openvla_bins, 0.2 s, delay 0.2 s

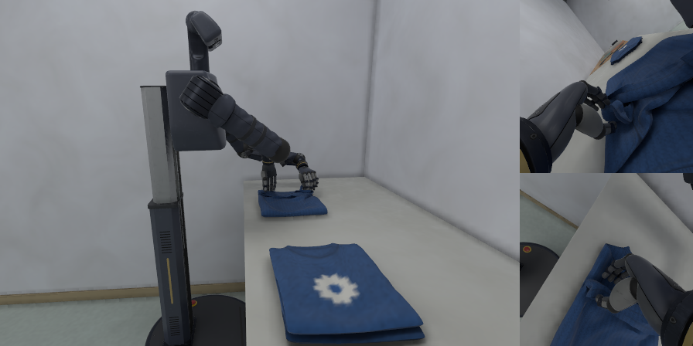R 29 86 1361, -1 97 -23, 5 23 97, 37, tips 15 21 124, 21 72 126, 4 72 125, -12 73 121, -28 75 109. L 238 84 1376, 9 96 -25, -14 26 96, 36, tips 15 -21 124, 21 -72 125, 4 -73 125, -13 -73 121, -28 -75 109. Base. Camera 447, -2 -97 -23

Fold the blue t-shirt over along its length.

128 118 127 142 128 126 97 128 128 128 128 128 128 128 128 128 128 128 128 128 128 128 128 120 129 139 127 131 95 128 128 128 128 128 128 128 128 128 128 128 128 128 128 128 128 128 128
